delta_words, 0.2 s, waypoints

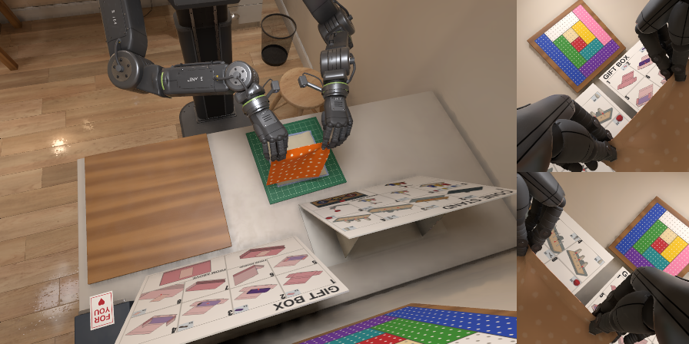R 93 583 304, 27 85 -46, 42 -53 -73, 0, tips 12 36 106, 17 43 106, 3 42 106, -10 38 102, -23 40 92. L 211 586 339, 0 85 -53, -1 53 85, 0, tips 13 -36 105, 19 -44 106, 4 -40 106, -10 -38 102, -24 -40 92. Base. Camera 1633, 6 91 40, 100 -6 0

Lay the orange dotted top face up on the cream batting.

R right 25 down 3 away 2 tipaway 0t502519493i499489496m500495498r500500500l500500500 L right 28 down 2 away 1 tipaway 0t502482493i498511496m500506497r500500500 B500500500
